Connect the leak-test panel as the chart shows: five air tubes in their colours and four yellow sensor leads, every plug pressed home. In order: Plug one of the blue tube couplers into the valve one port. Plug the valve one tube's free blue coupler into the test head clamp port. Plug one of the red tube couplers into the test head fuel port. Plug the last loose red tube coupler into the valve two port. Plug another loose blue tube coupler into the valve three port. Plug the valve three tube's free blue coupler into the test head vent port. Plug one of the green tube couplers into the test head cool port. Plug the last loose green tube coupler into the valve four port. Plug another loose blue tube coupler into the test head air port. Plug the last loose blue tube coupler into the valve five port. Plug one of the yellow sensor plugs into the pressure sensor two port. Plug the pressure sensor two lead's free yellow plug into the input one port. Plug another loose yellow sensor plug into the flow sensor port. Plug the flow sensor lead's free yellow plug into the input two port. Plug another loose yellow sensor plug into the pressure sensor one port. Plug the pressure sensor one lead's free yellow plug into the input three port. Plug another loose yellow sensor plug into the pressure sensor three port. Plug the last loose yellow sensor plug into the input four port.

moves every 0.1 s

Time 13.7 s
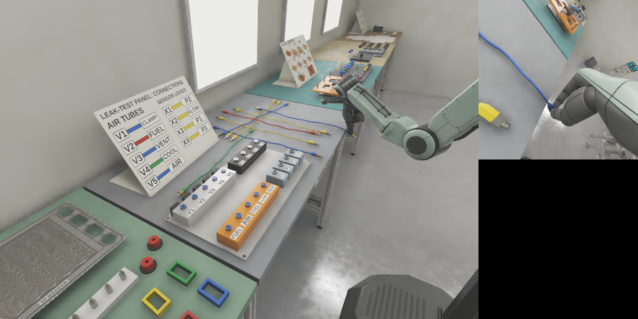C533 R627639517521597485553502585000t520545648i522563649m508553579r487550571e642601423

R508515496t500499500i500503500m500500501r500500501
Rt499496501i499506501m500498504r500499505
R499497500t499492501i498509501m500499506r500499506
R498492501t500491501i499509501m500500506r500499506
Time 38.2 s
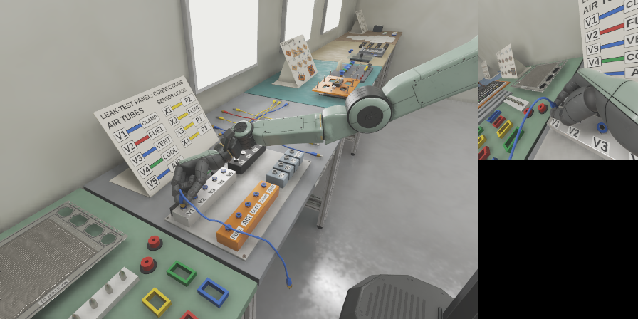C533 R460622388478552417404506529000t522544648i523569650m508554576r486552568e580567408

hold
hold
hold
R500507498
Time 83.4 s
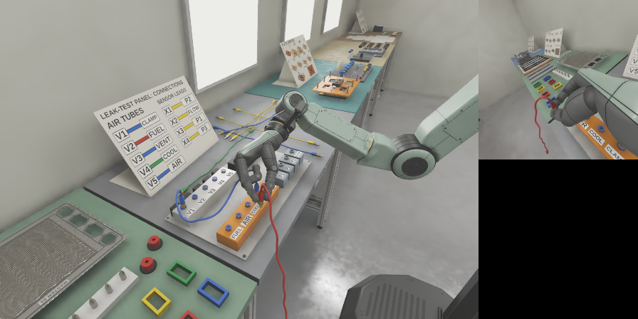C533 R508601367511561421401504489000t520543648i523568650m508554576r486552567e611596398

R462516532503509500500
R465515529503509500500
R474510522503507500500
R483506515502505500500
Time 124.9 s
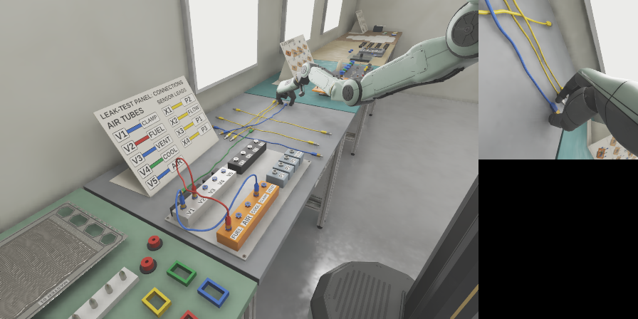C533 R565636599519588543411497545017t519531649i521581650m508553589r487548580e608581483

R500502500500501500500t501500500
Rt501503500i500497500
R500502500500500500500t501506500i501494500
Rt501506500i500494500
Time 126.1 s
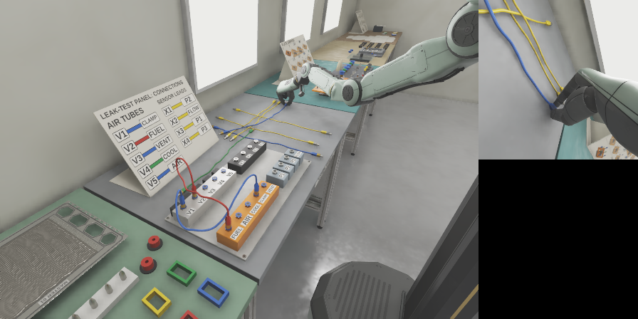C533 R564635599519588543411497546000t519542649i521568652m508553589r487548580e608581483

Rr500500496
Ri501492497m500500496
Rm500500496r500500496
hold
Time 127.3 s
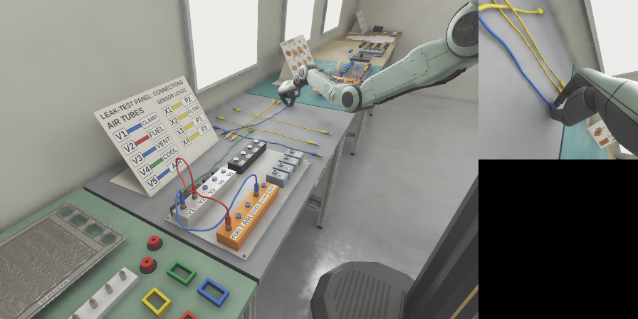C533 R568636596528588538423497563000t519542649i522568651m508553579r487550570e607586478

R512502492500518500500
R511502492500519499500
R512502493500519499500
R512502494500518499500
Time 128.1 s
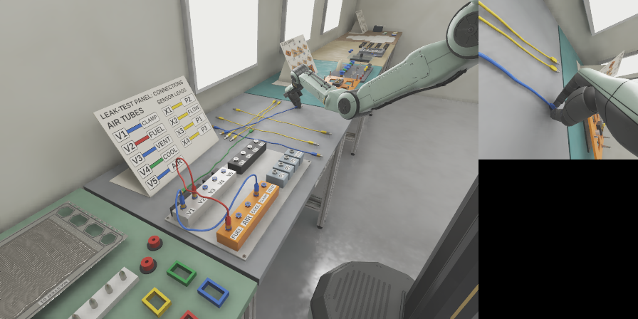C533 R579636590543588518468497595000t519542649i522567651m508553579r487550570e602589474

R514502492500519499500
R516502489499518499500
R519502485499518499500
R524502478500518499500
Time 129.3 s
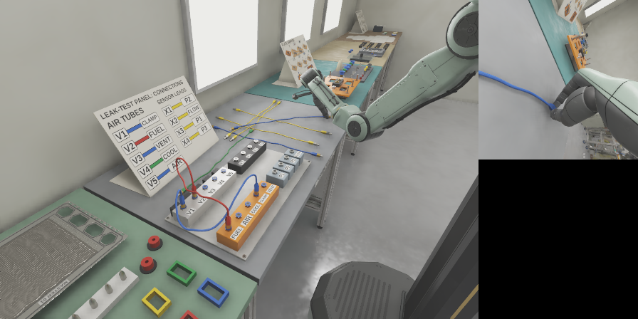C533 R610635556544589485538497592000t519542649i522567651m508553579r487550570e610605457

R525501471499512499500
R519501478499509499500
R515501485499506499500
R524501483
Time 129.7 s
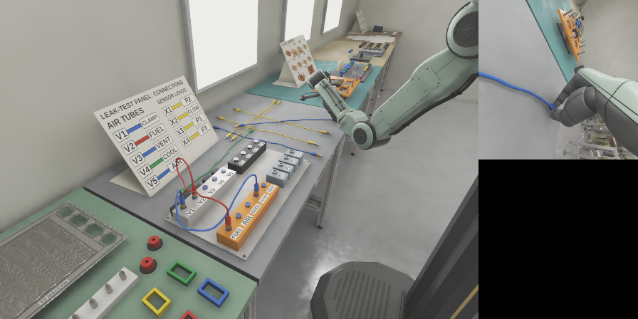C533 R618635545542588479550496586000t519542649i522567651m508553579r487550570e613609452

R537502478
R543505474
R542511475
R530520482
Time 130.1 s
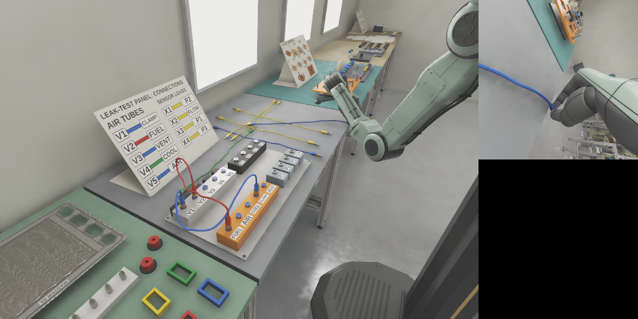C533 R635637535542588479551497586000t519543648i522565650m508553579r487550570e622615441

R515521492t501504499i500497499
R505512497t500498501i500505501m500500503r500499503
R501502499t499494501i499508501m500499506r500499506
R498492501500501501500t499491501i498510501m500500507r500499507
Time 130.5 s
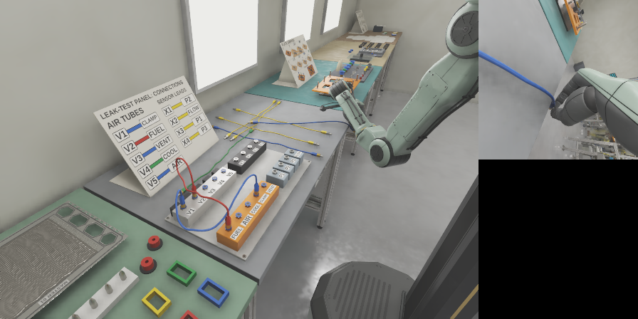C533 R639643533542588478551497586000t520544648i522566650m508553582r487549573e624617437

R496486502501501504500t500491500i499509500m500500506
R499482501504501509500t500491500i499509500m500500503r500499503
R503481500505501513500t500491500i499509499m500500502
R503487499503501510500t500494500i499507500m500500502r500500502
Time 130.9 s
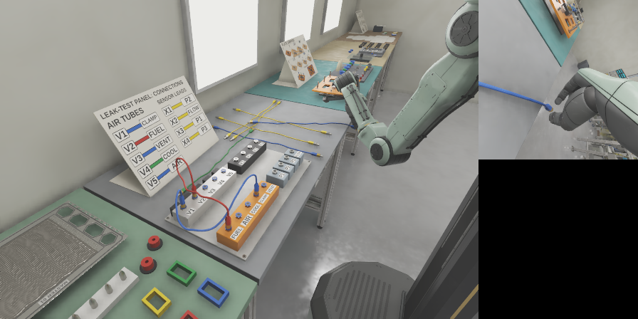C533 R638636533530594482552499585014t519532648i521578650m508552588r487548578e625617438

Rt500498500
Rt500501500
hold
hold
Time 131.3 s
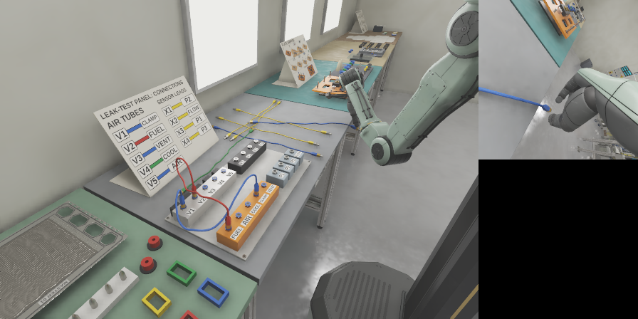C533 R638635533527595483553500585017t519531648i520581650m508553589r487549580e626617438

hold
hold
hold
hold
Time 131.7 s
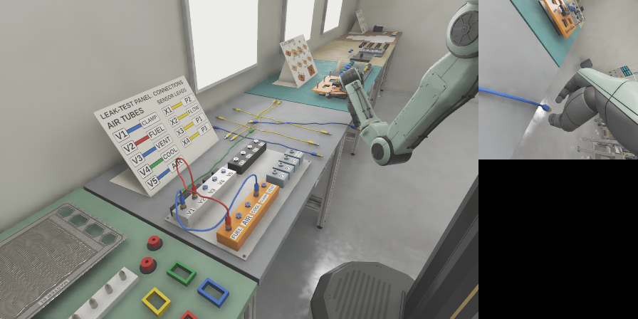C533 R638635533527595483553500585017t519531648i520581650m508553589r487549580e626617438

R499500501 B499500500
R498500501 B498500500
R496500502 B496500500
R494500503 B494500500
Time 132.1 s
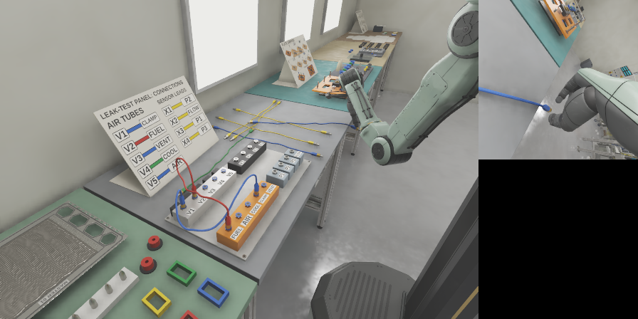C533 R638635533527595483553500585017t519531648i520581650m508553589r487549580e626616439

R493499504 B492500500
R493499505 B491500500
R492500505 B489500500
R490501506 B488500500
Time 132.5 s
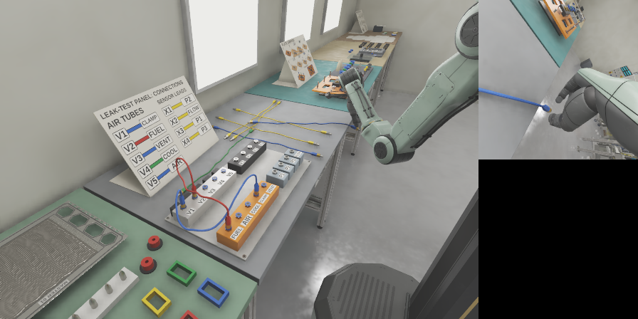C533 R638635533527595483553500585017t519531648i520581650m508553589r487549580e628615439

R489500506 B487500500
R488499507 B486500500
R487499507 B485500500
R488500508 B485500500
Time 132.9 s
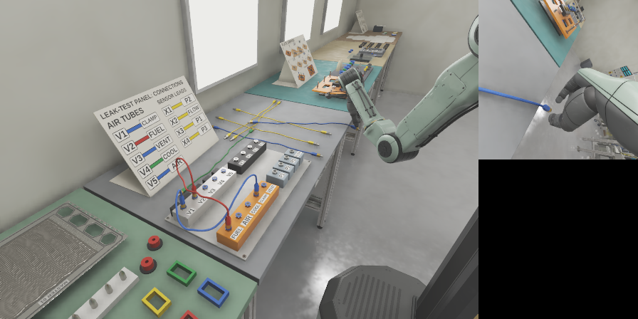C533 R638635533527595483553500585017t519531648i520581650m508553589r487549580e631614439

R487500508 B484500500
R486500508 B484500500
R487500508 B484500500
R487499508 B485500500
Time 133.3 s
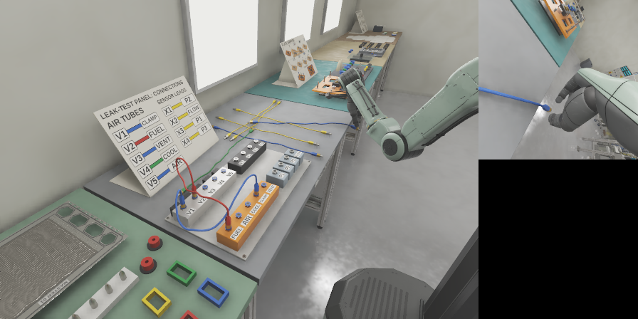C533 R638635533527595483553500585017t519531648i520581650m508553589r487549580e634612439

R487500507 B485500500
R487500507 B485500500
R489500507 B486500500
R490500507 B487500500
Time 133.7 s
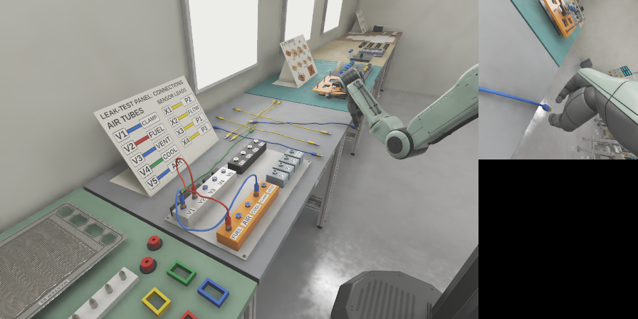C533 R638635533527595483553500585017t519531648i520581650m508553589r487549580e637609438

R490500506 B488500500
R491499505 B490500500
R492500504 B491500500
R493500504 B492500500
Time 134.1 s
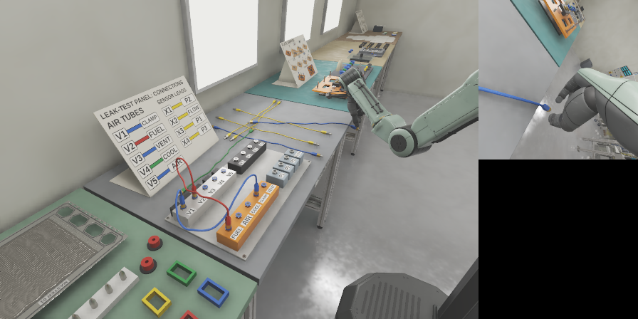C533 R638635533527595483553500585017t519531648i520581650m508553589r487549580e639608438

R495500503 B494500500
R497500502 B496500500
R498500501
hold
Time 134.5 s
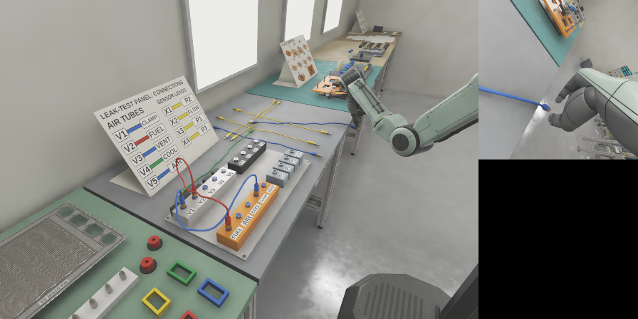C533 R638635533527595483553500585017t519531648i520581650m508553589r487549580e640607438

hold
hold
hold
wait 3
R498498498503497498500
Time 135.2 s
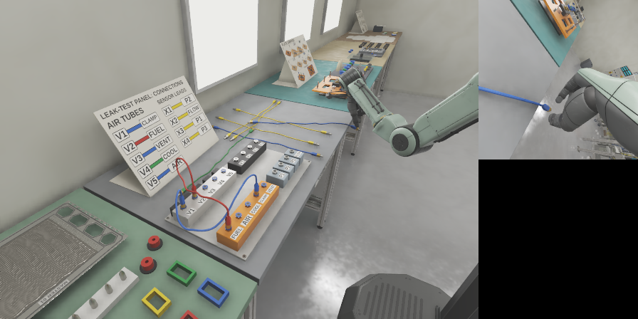C533 R638635533527595483553500585017t519531648i520581650m508553589r487549580e639607438

R496497496506493495500
R495497495508491494500
R495497495509490493500
R494497494510489493500
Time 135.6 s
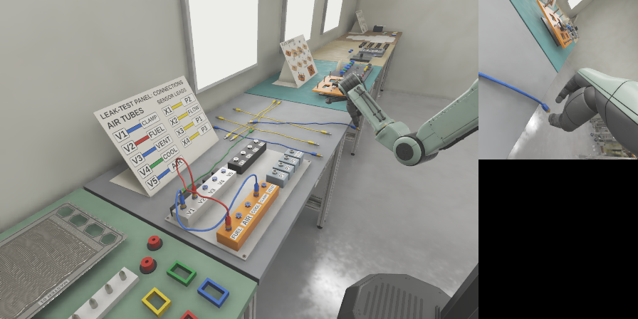C533 R637633532537593497541486590017t519531648i520581650m508553589r487549580e640612429

R495498495509489494500
R496505498508491495500
R498514501506494497500
R500518503503497498500
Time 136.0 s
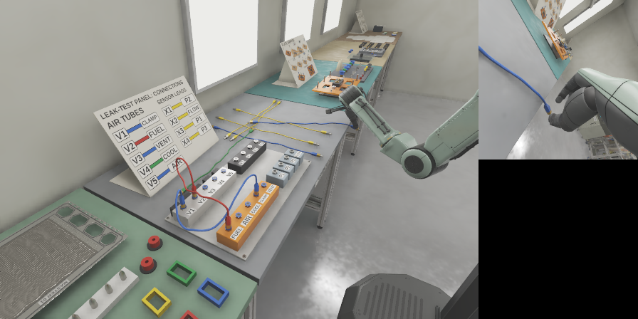C533 R635634531543589513528473592017t519531648i520581650m508553589r487549580e643616420

R502517504
R502512503
R502507502
hold
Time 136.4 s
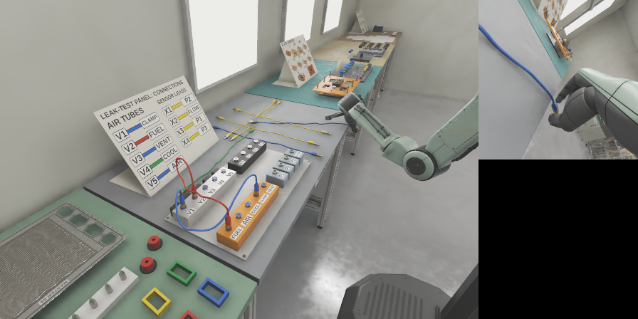C533 R636641533544589515526472592017t519531648i520581650m508553589r487549580e644616419

hold
Rt500501500i500498500
Rt500504500i500495500
hold
Rt500504500i501494500
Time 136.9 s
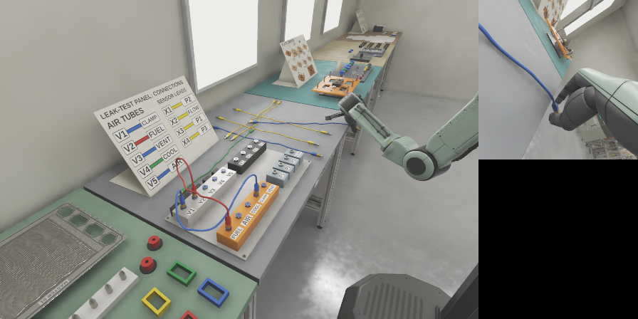C533 R636641533544589515526472592012t519534648i520578650m508553589r487549580e644616419

Rt500503500i501495500
Rt500503500i501495500
Rt500503500i500495500
Rt500503500i500495500
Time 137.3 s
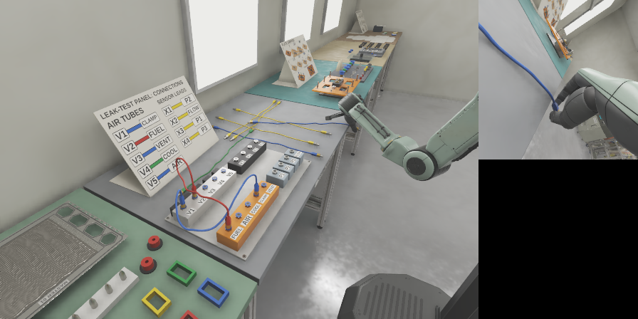C533 R636641533544589515526472592006t520537648i521572650m508553589r487549580e644616419

Rt500504500i501495500
Rt500504500i501494500
Rt500503499i501495498
Rt501513496i502485494m500500497r500500497
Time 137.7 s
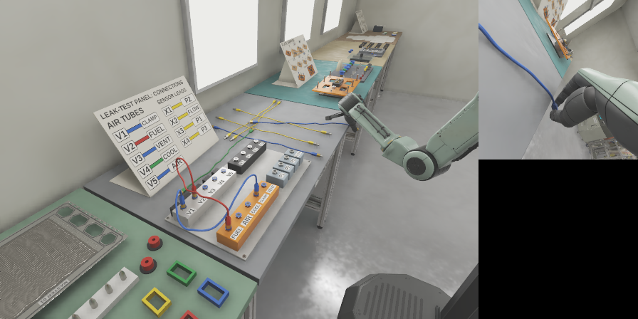C533 R636641533544589515526472592002t520539649i522568651m508553589r487549580e644616419

Rt503524491i504477489m500499496r500500496
Rt503527490i504475489
Rt504527490i505475489m500500496r500500497
Rm500500496r500500497
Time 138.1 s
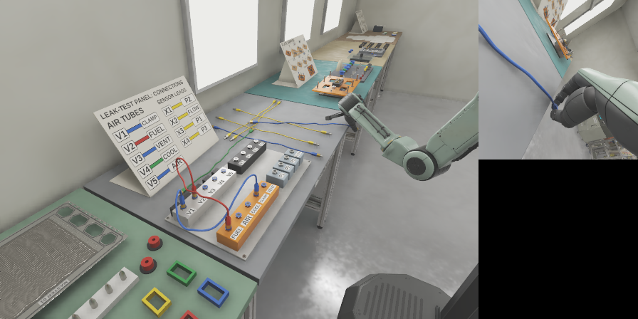C533 R636641533544589515526472592000t519541648i524566650m508552586r487549576e644616419

Rm500500496r500500497
Rm500500496r500501497
Rm500500496r500501497
hold
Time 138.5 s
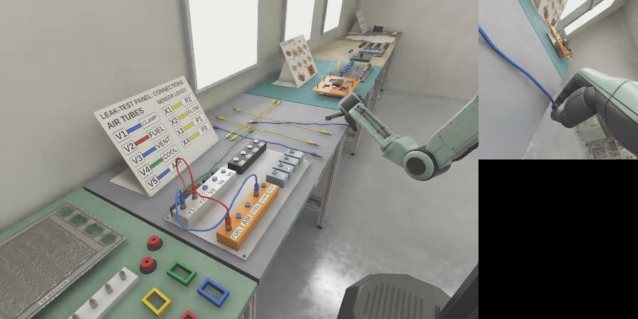C533 R636641533544589515526472592000t518541648i522566650m508552580r487550572e644616419

Rt506526490m500501497r500501497
R500498499500499501500
R504488497502497505500
R508477495504495509500m500501499r500501498
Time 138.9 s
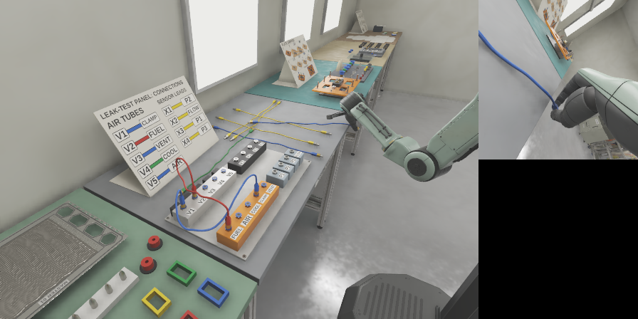C533 R636639532541590517525471592000t518541648i522566650m508553577r487551569e645617417

R511469493504492512500
R512463493505491514500
R512461493505491515500
R513462493504491516500
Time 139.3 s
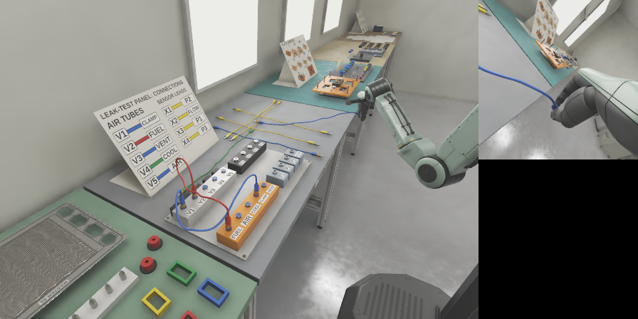C533 R640624530519594528519469593000t518541648i522566650m508554576r487551567e651619412

R513462494503491516500
R513462494503492516500
R513462494503491515500
R513461493502490515500t507526490
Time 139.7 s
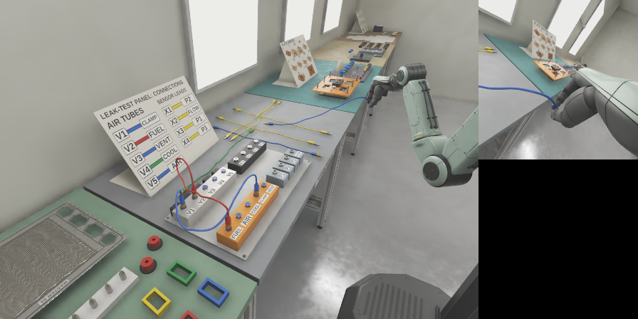C533 R645606527492594534514467593000t518541648i522566650m508554576r487551567e657619413

R513459492503489515500
R513457491504488514500
R513456489504487512500
R513454489504486511500
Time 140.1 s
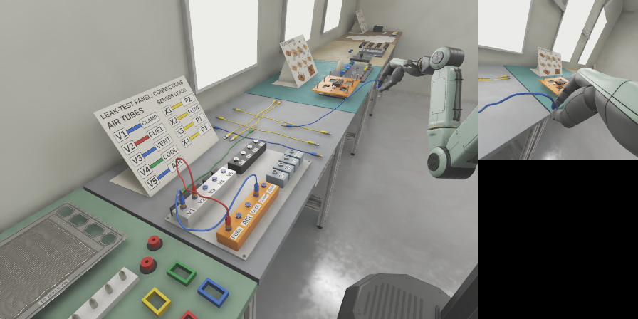C533 R649587522467587536503463593000t520541648i522566650m508554576r487551567e664617420

R513454489504486511500
R512454489503486512500
R512454489502486512500
R512453489502486512500
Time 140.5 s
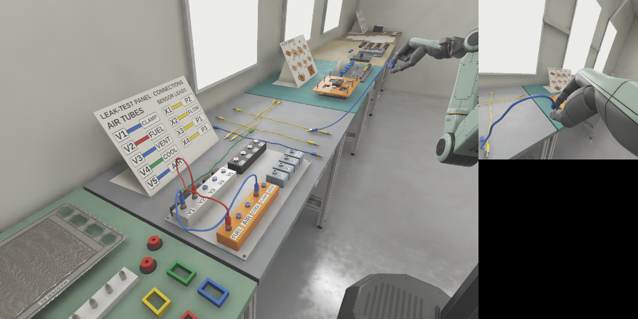C533 R654566517446577532491456589000t520541648i522566650m508554576r487551567e676611431

R512451490501486513500
R512451490500486513500
R511452489499486513500
R507458486497486512500
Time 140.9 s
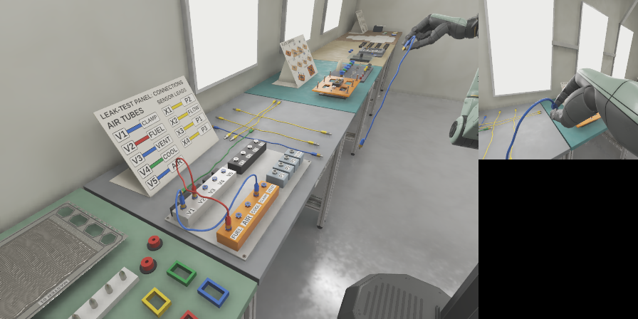C533 R658544511427565520480452585000t520541648i522566650m508554576r487551567e690601442

R493479478496485509500
R478502470496485506500
R469515467496487504500
R467521467496487503500
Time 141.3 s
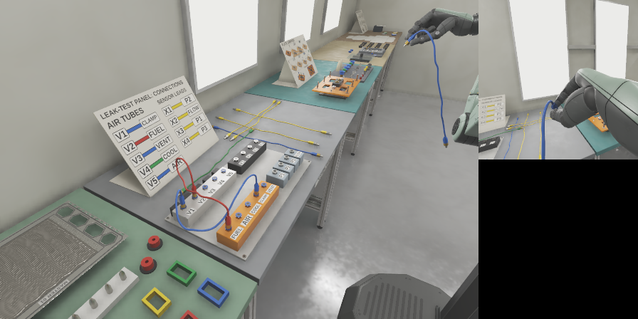C533 R650541498418558500467453582000t520541648i522566650m508554576r487551567e690602441

R467523468496487502500
R467524468495487501500
R467524467495487501500
R467524467496487501500
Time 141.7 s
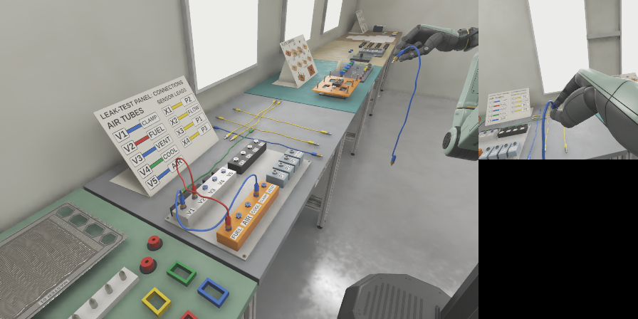C533 R635551482419555481453457577000t520541648i522566650m508554576r487551567e680610432

R466524467496487501500
R467524467496487500500
R467524467496488500500
R469523470496489500500
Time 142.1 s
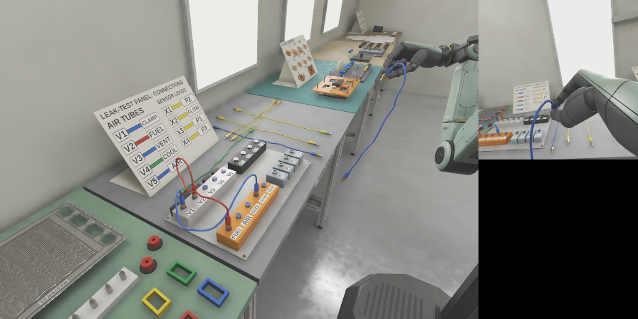C533 R622560469423553465440460570000t520541648i522566650m508554576r487551567e669616422

R481514481497493500500
R493505494
hold
hold
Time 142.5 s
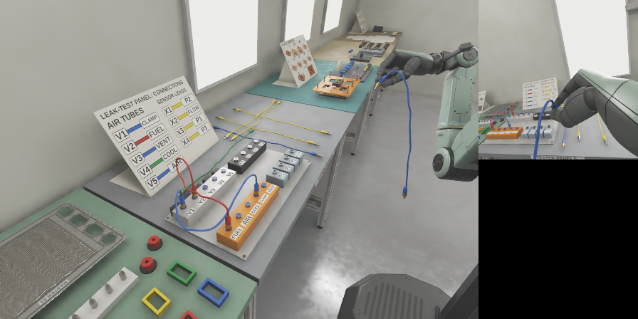C533 R615565462426552457435462566000t521541648i522566650m508554576r487551567e666618417

hold
hold
hold
R499501500
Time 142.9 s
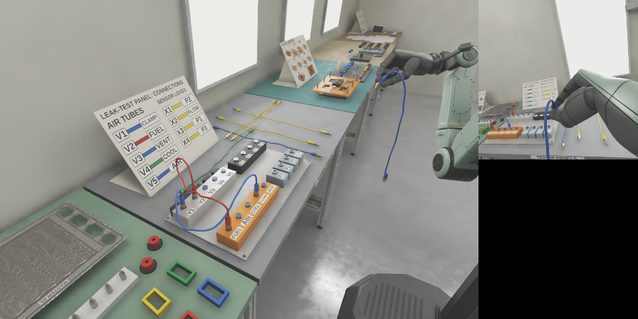C533 R615565462426552457435462566000t521541648i522566650m508554576r487551567e666618417

hold
hold
hold
R486510485498494500500
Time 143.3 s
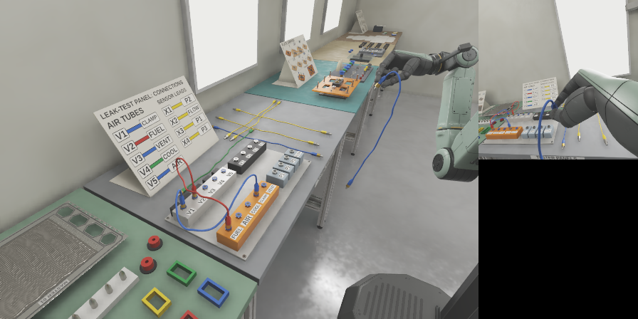C533 R615565462426552457435462566000t521541648i522566650m508554576r487551567e666618417

R471520470496489500500
R465523465496488500500
R465523465497488499500
R467521464497487498500
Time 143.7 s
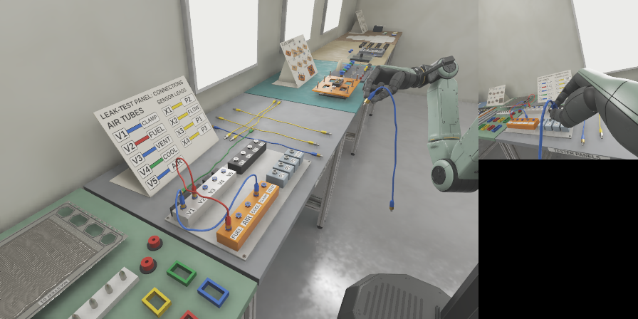C533 R601575448436549441424466555000t521541648i522566650m508554576r487551567e660621406

R468517463497487497500
R467513462498488495500
R465510460499489493500
R465507460500489493500
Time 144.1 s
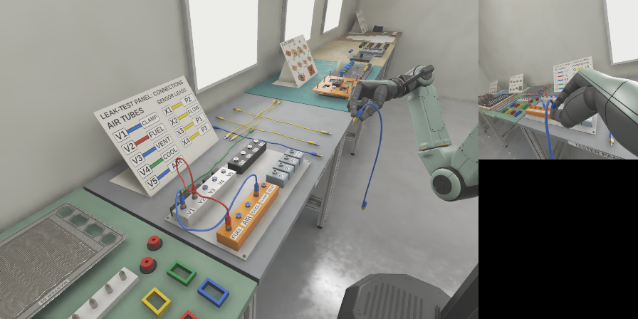C533 R586581430452551428412474540000t521541648i522566650m508554576r487551567e656622400

R466505461500489493500
R467504462500490492500
R468504463500490492500
R467504463500490493500
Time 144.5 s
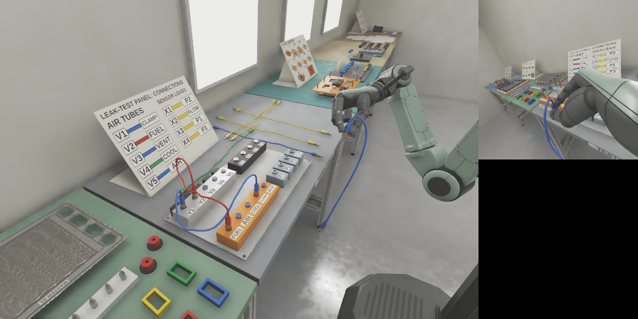C533 R572584413472555421404485524000t521541648i522566650m508554576r487551567e650621402

R467504462500490493500t503527490
R463504464500490493500
R458504469500490493500
R453505481500492494500
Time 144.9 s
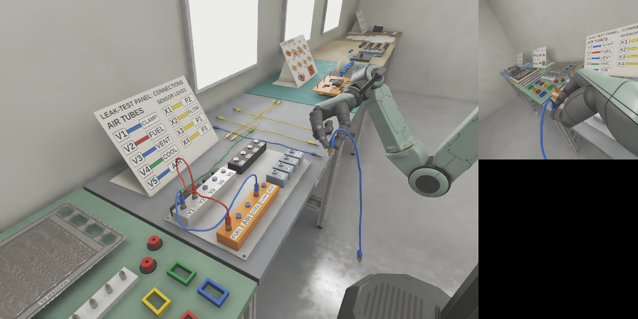C533 R556586397493557418400497507000t521541648i522567650m508554576r487551567e638619405

R448504496500495496500
R447503510
R449503519
R450502522
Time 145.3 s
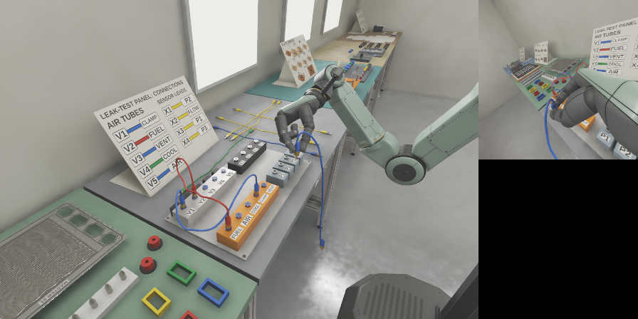C533 R534588400500557418400501501000t520541648i522567650m508554576r487551567e621612412

R450501523
R450503522
R451505522502502500500
R452508521504504500500
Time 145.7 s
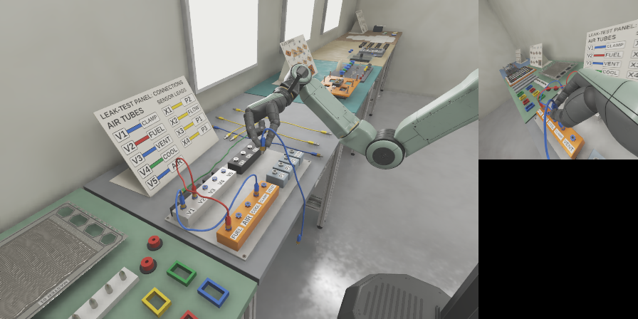C533 R515590409500557418400501501000t520541648i522567650m508554576r487551567e607602420

R452511518505507499500
R453517515507510498500
R454523511509512497500
R457525509509512496500
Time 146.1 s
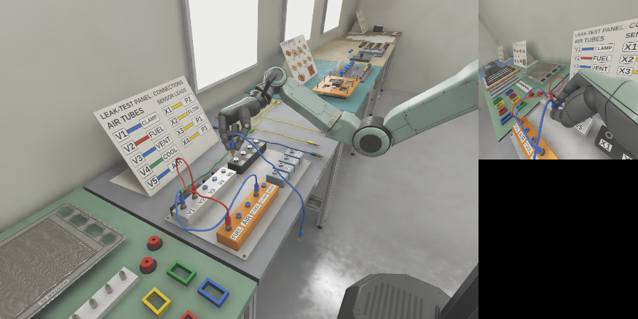C533 R491598417494565424401505513000t520541648i522567650m508554576r487551567e596594421

R460524507509512496500
R468519506508510497500
R479512505505507498500
R489506503503505499500
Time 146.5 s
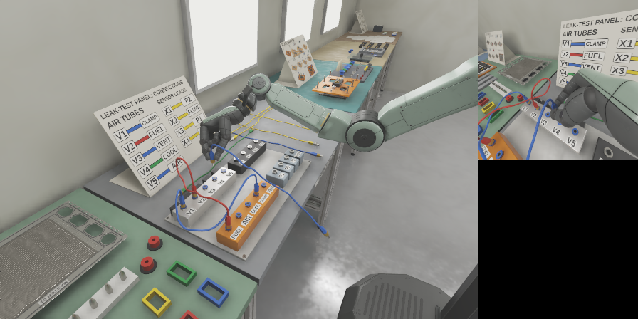C533 R478607420489571431403509524000t520541648i522567650m508554576r487551567e590588420

hold
R499500501
hold
hold
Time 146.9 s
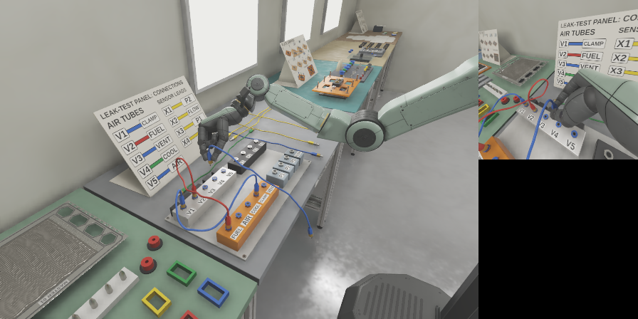C533 R476608421487573433404509528000t520541648i522567650m508554576r487551567e589588419

hold
hold
R501499501
hold
